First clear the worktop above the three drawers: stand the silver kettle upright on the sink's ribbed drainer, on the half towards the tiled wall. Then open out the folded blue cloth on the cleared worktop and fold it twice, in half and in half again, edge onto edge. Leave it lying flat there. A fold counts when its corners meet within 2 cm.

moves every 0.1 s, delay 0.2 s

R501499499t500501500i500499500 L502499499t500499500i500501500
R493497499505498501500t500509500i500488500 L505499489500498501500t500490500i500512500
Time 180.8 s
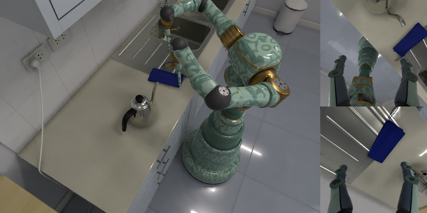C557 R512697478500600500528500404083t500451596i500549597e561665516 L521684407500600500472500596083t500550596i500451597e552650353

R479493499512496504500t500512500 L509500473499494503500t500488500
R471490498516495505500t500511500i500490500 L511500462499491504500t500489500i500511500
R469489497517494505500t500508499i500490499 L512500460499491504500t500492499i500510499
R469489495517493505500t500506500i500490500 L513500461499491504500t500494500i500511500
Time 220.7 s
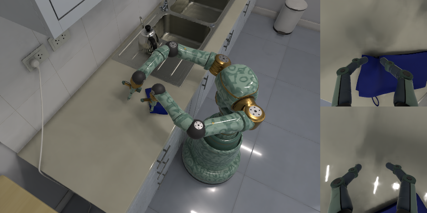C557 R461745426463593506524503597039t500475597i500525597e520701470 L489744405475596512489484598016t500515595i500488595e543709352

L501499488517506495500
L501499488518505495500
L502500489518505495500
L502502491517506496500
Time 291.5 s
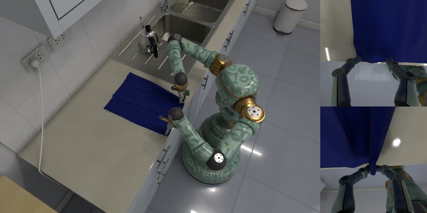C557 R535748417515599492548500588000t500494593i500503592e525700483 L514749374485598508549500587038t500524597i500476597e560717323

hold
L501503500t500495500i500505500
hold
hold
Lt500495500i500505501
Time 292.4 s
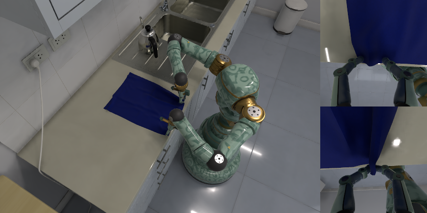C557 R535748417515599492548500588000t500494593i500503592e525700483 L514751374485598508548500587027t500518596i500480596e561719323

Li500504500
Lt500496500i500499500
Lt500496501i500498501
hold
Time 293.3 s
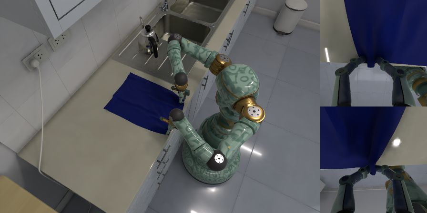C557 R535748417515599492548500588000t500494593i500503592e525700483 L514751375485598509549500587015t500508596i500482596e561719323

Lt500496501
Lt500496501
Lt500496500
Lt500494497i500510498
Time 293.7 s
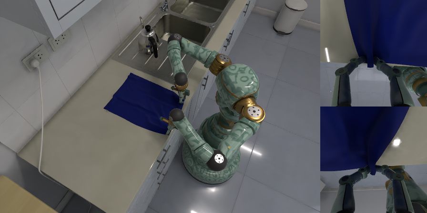C557 R535748417515599492548500588000t500494593i500503592e525700483 L514751375485598508549500587009t500502596i500482596e561719323

Lt500481485i500531483
Lt500474471i500541463
Rt500528475 Lt500472467i500539457
L500498499i500539458
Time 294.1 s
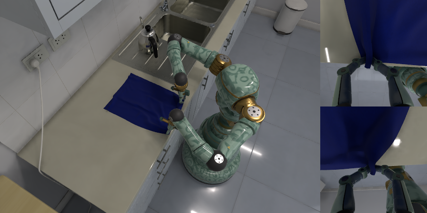C557 R535748417515599492548500588000t500493593i500503592e525700483 L514752374485598508549500587000t500497594i500487595e561719323

L498492498i500539459
L497487498t500473468i500539460
L497486497
L498489497
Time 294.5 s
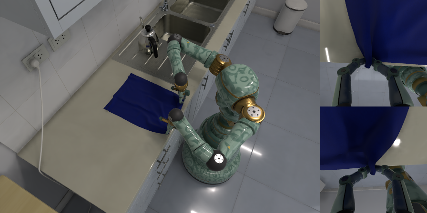C557 R535748417515599492548500588000t500493593i500503592e525700483 L513750374485599508549500587000t500497594i500487594e561718323

Ri500468462 L499494499
hold
Rt500529474
hold
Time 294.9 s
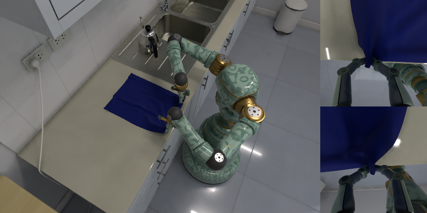C557 R535748417515599492548500588000t500493593i500502592e525700483 L513746373485599508549500587000t500497594i500488594e560716323

Ri500468461
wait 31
R503484499 L502484498
R504468498 L503469498e500482500
R506462497 L505464498
R506462497 L505464498
R507462497501500501500e505479494 L506464497
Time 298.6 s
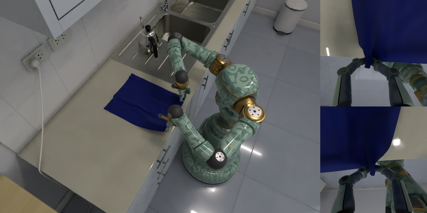C557 R535741417515599492548500588000t500493593i500502592e526697483 L513740373485599509549500587000t500497594i500488594e560712323

R508463496502500503500e505477492 L508463496
R509463496502500503500e506478491 L509463496e505476500
R509463496502500503500 L509463496e508473500
R510463496502500503500 L509463496e509473501
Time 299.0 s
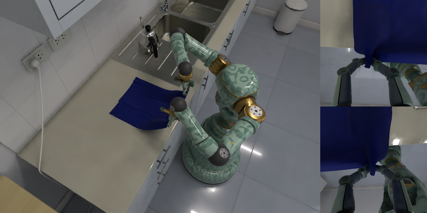C557 R538725415513599493548500588000t500493593i500502592e528688480 L515724372485599508549500587000t500497594i500487594e561704324

R509466496501500503500 L509466496e510473502
R506479498 L506479498e507482502
L502492500
hold
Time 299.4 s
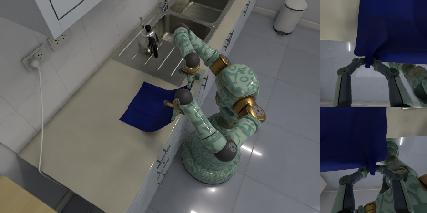C557 R541709413508600496548500587000t500493593i500502592e531679476 L519709370485599508549500587000t500497594i500487594e565692324

hold
hold
hold
R501499500
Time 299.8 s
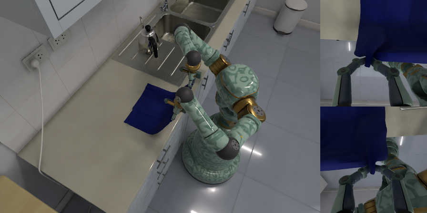C557 R542707413508600495548500588000t500493593i500502592e532678476 L519707370485599508549500587000t500497594i500487594e565690325

hold
hold
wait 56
R484500510 L485500509
R468500519501501501500 L469501518500501501500
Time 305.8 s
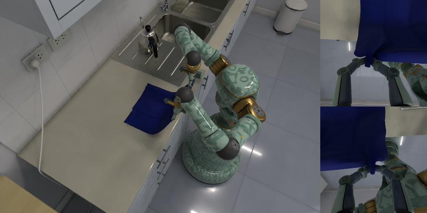C557 R542707413508600495548500588000t500493593i500502592e532678476 L519707370485599508549500587000t500497594i500487594e565690325

R461500524 L463503522
R462501523500501500500 L465504521500501500500
R465509521 L467510519501501501500
R467517518499501499500 L469518517501501502500
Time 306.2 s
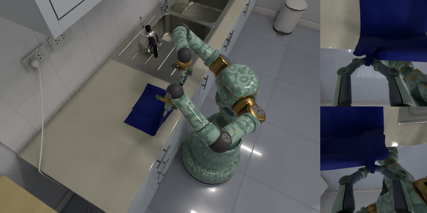C557 R530707419507600496549500587000t500493593i500502592e531683481 L508708376485598509549500587000t500497594i500487594e558690333

R469523516499501499500 L470523515501501503500
R470526516499501498500 L470526515501501503500
R470527516499501498500 L471527515502501503500
R471528515499501499500e498514505 L472527514502500504500
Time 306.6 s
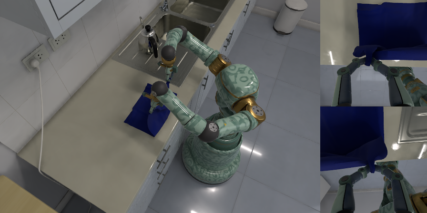C557 R515714428509599495550500586000t500493593i500502592e531691487 L493715384483598510551500586000t500497594i500487594e549693344

R474527513499501499500 L475526512502500505500
R477526512499501498500 L478525510503501506500
R479526511 L481525509504501506500
R480526510499500499500 L482526509504500507500
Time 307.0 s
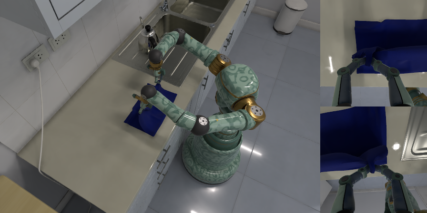C557 R501727435512599492552500586000t500493593i500502592e530697490 L480727391478597513551500586000t500497594i500487594e544699354

R480526510499501498500 L483526508504500507500
R480527510499501498500 L483525508504501507500
R480526509499500498500 L482525508504501507500
R482524508499500499500 L484523508504500507500
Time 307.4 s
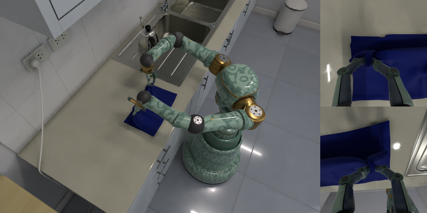C557 R490740440516598491553500585000t500493593i500502592e528705489 L470740396468593520553500585000t500497594i500487594e541708361

R490515505499501499500 L491514504
R498504502
hold
L503499499
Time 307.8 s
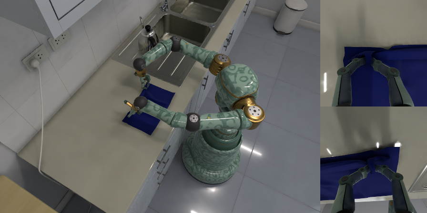C557 R484749443518598489553500585000t500493593i500502592e526708487 L464749399462589524553500585000t500497594i500487594e540713366

R503496498 L505497498
R513483494501499501500 L514484494499500498500
R523469489501499502500 L523470489497500495500
R528462486501500502500e505483503 L528463486496500494500
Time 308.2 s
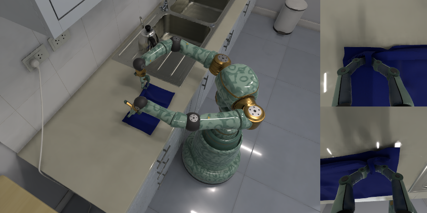C557 R485748443518598489553500585000t500493593i500502592e527706488 L465747399462589523553500585000t500497594i500487594e540711362

R528461486501500502500e504480500 L528463486496499494500
R528462486501499502500e502483497 L528464486497499494500
R529464486501499502500e502486497 L528465486497499494500
R531466485502499502500e502484495 L530467486496500494500
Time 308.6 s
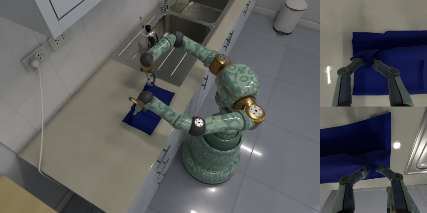C557 R496732437515599491552500585000t500493593i500502592e529699490 L476732393470594518552500585000t500497594i500487594e544702352

R533468484502500502500 L532469485496500494500
R534470483501500502500 L533470483497500494500
R535472482501500502500 L534473482497500494500
R536478482501500502500 L535480483497500495500
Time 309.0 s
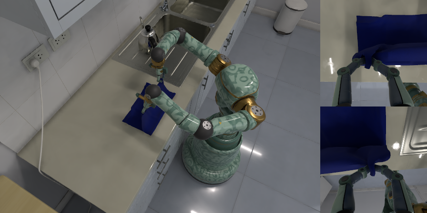C557 R507719431512599493552500586000t500493593i500502592e530693488 L487720387477596513552500586000t500497594i500487594e547696347

R535487483501500501500 L535488483498500496500
R534497484 L534499483499500498500
R529505486 L529507486
R506506497 L506507498
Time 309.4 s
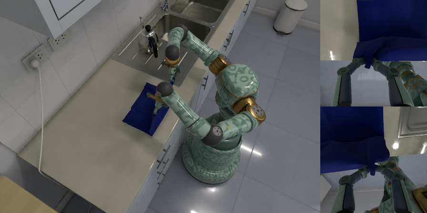C557 R524710423509599495552500586000t500493593i500502592e531686484 L504711379485598509552500586000t500497594i500487594e556692334

R482504510 L481505510
R471511517498500498500 L471510516500500501500
R471519517497500496500e500515512 L472518515
R473523515497500495500e499517510 L474522513501500502500
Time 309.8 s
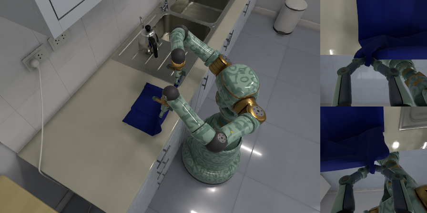C557 R523713423510599494552500586000t500493593i500502592e530689486 L503714379485598509552500586000t500497594i500487594e553694337

R473525514497500494500e497519507 L476523512502500503500
R473526514497500494500 L476524512
R475526513497500495500 L476524512501500502500
R478524512497500495500 L479523511501500503500
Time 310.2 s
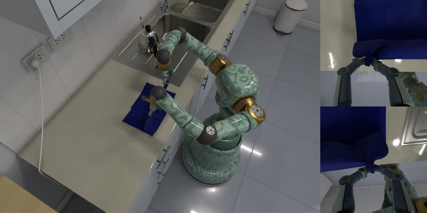C557 R512722429517598490552500586000t500493593i500502592e530695489 L492723385482598511552500586000t500497594i500487594e549697343

R480522511497500495500 L482521509502500503500
R482522509497501495500 L484520507502501503500
R483522508497501496500 L485521507502501504500
R483522509497500496500 L486521507502500504500
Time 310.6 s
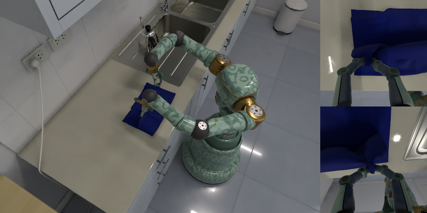C557 R502733434525596485552500586000t500493593i500502592e529702490 L482733390479597513552500586000t500497594i500487594e544703351

R483522509497500495500 L486520507501500503500
R484522509497501495500 L485520507502501503500
R485520508498501496500 L487519506502501503500
R491512505499500498500 L493511503501500502500
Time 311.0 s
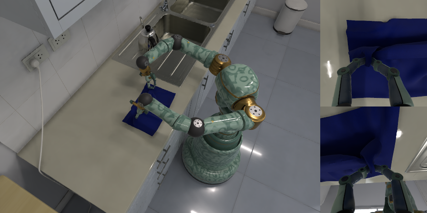C557 R492744439533592480552500585000t500493593i500502592e527708488 L474744394474595516553500585000t500497594i500487594e541710359

hold
L502499499
hold
hold
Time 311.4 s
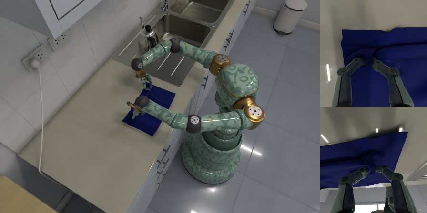C557 R489749441536591478553500585000t500493593i500502592e526710487 L470748396472595517553500585000t500497594i500487594e540711362

R512482494502500504500 L511483495499500499500
R522464489504500507500 L520467490499499498500
R526458487505499508500 L525461488499499498500
R526459487506499509500e504478500 L524462488498499497500
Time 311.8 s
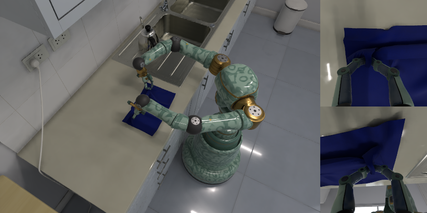C557 R492744439532592480553500585000t500493593i500502592e526708488 L473744395473595516553500585000t500497594i500487594e541710360

R526460487506499509500e504477498 L524463488498499497500
R528461486505500508500e503480496 L526464487498499497500
R531465484504500506500e502480493 L529467485498500497500
R534469483503500505500 L533469484498500496500
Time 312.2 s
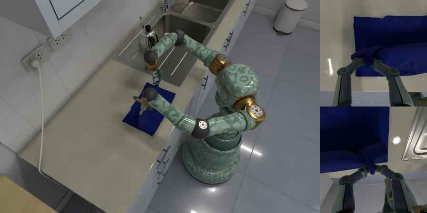C557 R503726434520597488552500586000t500493593i500502592e529699490 L483727389477596514552500586000t500497594i500487594e544701351

R536471482503500505500 L535471483498500496500
R537474482503500505500 L535475482498500496500e516486480
R538483482502500503500 L536484482498500497500e518490477
R538493481501500502500 L537494482499500498500
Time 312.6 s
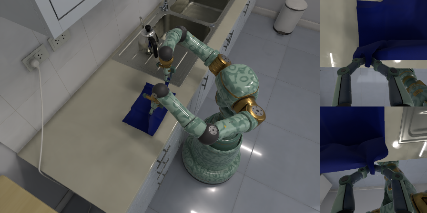C557 R517713426511599493552500586000t500493593i500502592e531690487 L497714382482598511552500586000t500497594i500487594e550694341

R538502481 L538502481
R534507484 L533507483
R511505496 L509506496
R484501509 L484502509
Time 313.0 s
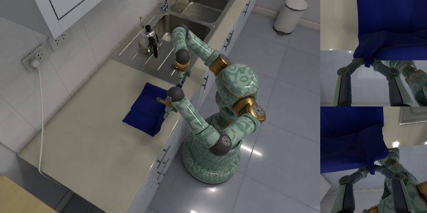C557 R533711418508600495552500586000t500493593i500502592e531684482 L513713374484598509552500586000t500497594i500487594e559692329

R471502516 L472501516
R471504517500499499500 L471503516
R474510515499500497500 L474510514500500501500
R475517513497500496500 L477517512501500502500
